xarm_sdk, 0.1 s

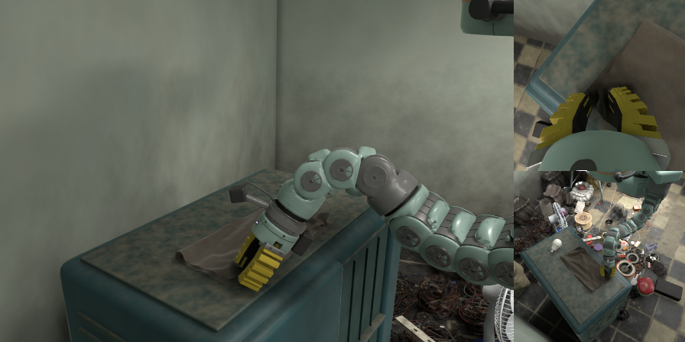R 580 -394 22, 53 -18 -83, -33 -94 0, 27. Camera 867 180 427, -44 -83 -34, -88 47 0
arm.set_servo_cartesian([579.6, -394.0, 22.1, -179.9, -33.8, -19.3])
arm.set_gripper_position(260)

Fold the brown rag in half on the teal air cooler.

arm.set_servo_cartesian([579.5, -393.9, 22.1, -179.9, -33.8, -19.3])
arm.set_gripper_position(203)
